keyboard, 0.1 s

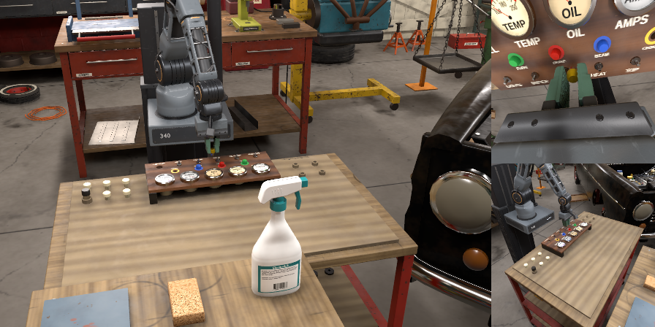R -110 718 1536, 1 100 0, -97 1 -22, 15. Base. Camera 845, 0 45 89, 100 0 0

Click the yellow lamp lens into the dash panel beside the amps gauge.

> a25 f2 s8 x9
